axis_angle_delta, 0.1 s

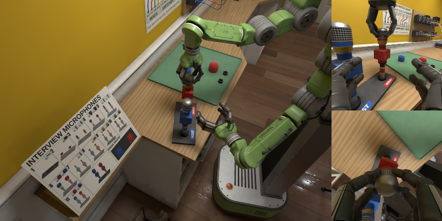R 486 21 227, 0 0 -100, -87 -49 0, 18, tips 19 -16 145, 18 17 145, -18 17 145, -18 -17 146. L 373 136 159, 61 -79 0, -79 -61 0, 97, tips 18 56 147, 18 -57 147, -18 -56 147, -18 56 147. Base. Camera 435 830 946, 12 -64 -76, -98 -20 0

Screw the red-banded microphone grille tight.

right position: 0.0 0.0 -0.2; rotation: 0.00 0.00 -1.00 21.5; gripper: 0.3; thumb: -0.1 1.6 -0.7; index: 0.0 -2.6 -1.2; middle: 0.0 -2.6 -1.2; ring: 0.0 2.7 -1.3
left position: 0.0 0.0 0.0; gripper: 9.7; thumb: 0.0 0.0 0.0; index: 0.0 0.0 0.0; middle: 0.0 0.0 0.0; ring: 0.0 0.0 0.0
base: 0.0 0.0 0.0
